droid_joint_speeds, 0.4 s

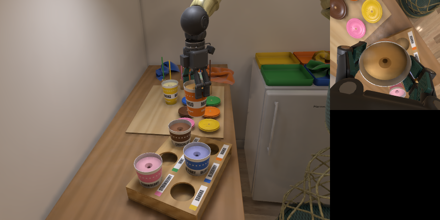R joints 142 6 41 106 -36 -52 23, 652 66 1065, 0 0 -100, -55 84 0, 85. Torso joints 632. Camera 555 854 1438, 23 -84 -49, -97 -22 -8

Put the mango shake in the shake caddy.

[0.07, -0.20, 0.09, 0.06, 0.14, 0.10, 0.30, 0.29, 0.001]
